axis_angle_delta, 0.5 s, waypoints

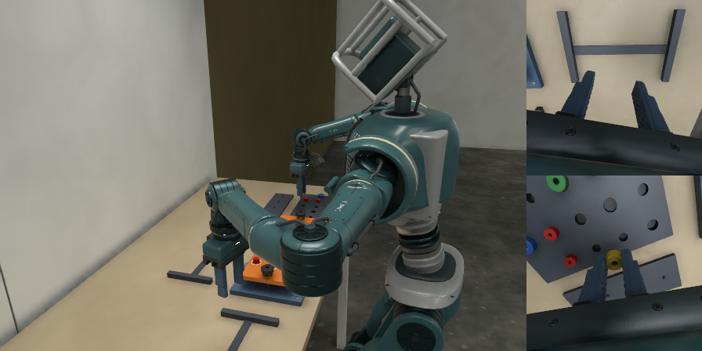R 429 -372 89, 0 2 -100, 5 100 2, 19. L 304 366 167, 0 0 -100, 12 99 0, 47. Base. Camera -129 1049 699, 42 -84 -34, -90 -44 -4

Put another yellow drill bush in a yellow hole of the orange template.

right position: -1.9 20.7 1.0; rotation: -0.09 0.09 0.99 6.0; gripper: 0.8
left position: 0.0 0.0 0.0
base: 0.0 0.0 0.0
